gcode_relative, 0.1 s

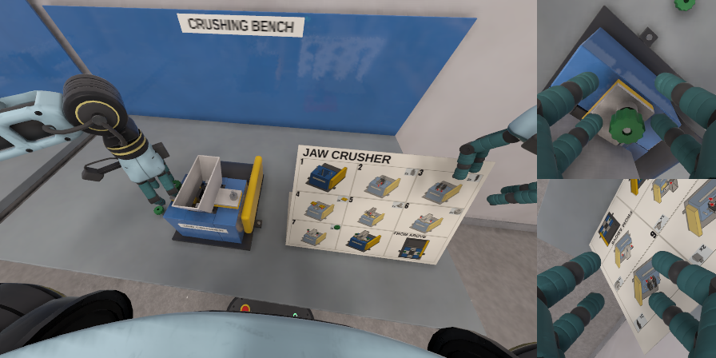R 331 -332 314, 0 -1 -100, 87 49 0, 36, tips 19 -26 131, 19 26 131, -19 26 131, -19 -26 131. L 350 281 184, 1 0 -100, 78 62 1, 40, tips 19 28 131, 19 -28 131, -19 -27 131, -19 28 131. Camera 126 6 548, 60 5 -79, 9 -100 0

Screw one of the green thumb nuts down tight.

T1 G91 G1 X0.0 Y0.0 Z0.0 A0.0 B0.0 C0.0 S36.8
T2 G91 G1 X0.0 Y0.0 Z0.0 A0.0 B0.0 C0.0 S34.2
T2 M100 (thumb) 0.0 -5.0 0.0
T2 M100 (index) 0.0 5.5 0.1
T2 M100 (middle) 0.0 3.5 0.4
T2 M100 (ring) 0.0 -4.2 0.2
